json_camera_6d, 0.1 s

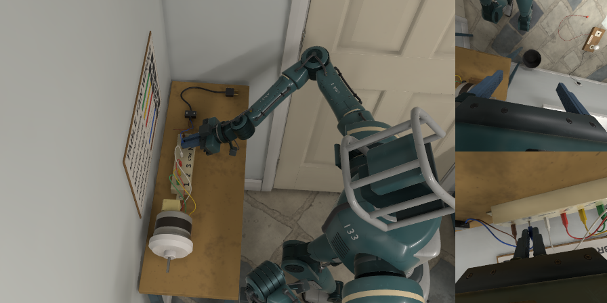R -135 -28 1607, -87 22 44, -6 84 -54, 9. L 68 360 1129, -2 54 84, -6 84 -54, 110. Base. Camera 1405, 2 -54 -84
{"right": {"position": [-0.135, -0.028, 1.607], "rotation": [0.485, 0.496, 0.720, -0.060, 0.840, -0.539], "gripper": 0.009}, "left": {"position": [0.068, 0.360, 1.129], "rotation": [0.998, 0.063, -0.015, -0.062, 0.842, -0.536], "gripper": 0.110}, "base": [0.000, 0.000, 0.000]}

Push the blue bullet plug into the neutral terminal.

{"right": {"position": [-0.136, -0.023, 1.616], "rotation": [0.486, 0.496, 0.719, -0.061, 0.840, -0.539], "gripper": 0.000}, "left": {"position": [0.068, 0.360, 1.129], "rotation": [0.998, 0.063, -0.015, -0.061, 0.842, -0.536], "gripper": 0.110}, "base": [0.000, 0.000, 0.000]}
